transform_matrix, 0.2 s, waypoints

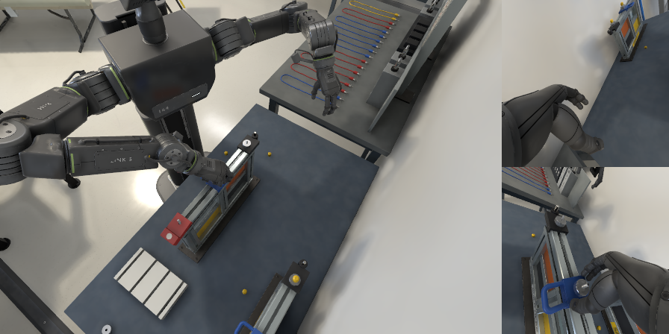R 397 -45 271, 0 0 -100, 50 87 0, 42, tips 13 12 104, 19 66 105, 4 66 105, -9 34 56, -18 33 50. L 396 356 342, 0 0 -100, -98 18 0, 62, tips 13 -2 104, 20 -76 105, 5 -77 105, -8 -33 56, -18 -33 50. Base. Camera 748 -193 965, -40 32 -86, 59 81 2
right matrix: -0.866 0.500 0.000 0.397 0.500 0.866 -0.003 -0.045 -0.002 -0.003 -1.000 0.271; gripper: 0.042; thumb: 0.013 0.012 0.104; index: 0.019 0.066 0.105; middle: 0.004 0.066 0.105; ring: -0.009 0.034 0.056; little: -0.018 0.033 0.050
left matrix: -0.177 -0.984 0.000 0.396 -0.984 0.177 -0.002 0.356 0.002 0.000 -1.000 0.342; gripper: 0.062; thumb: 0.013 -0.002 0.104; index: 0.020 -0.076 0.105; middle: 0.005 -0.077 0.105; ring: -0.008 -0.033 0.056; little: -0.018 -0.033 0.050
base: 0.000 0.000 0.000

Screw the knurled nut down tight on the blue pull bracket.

right matrix: -0.866 0.501 0.000 0.397 0.501 0.866 -0.003 -0.046 -0.001 -0.003 -1.000 0.271; gripper: 0.005; thumb: 0.018 0.057 0.092; index: 0.017 0.049 0.105; middle: 0.003 0.049 0.105
left matrix: -0.177 -0.984 0.002 0.396 -0.984 0.177 -0.004 0.355 0.004 -0.002 -1.000 0.343; thumb: 0.013 -0.001 0.104
base: 0.000 0.000 -0.001
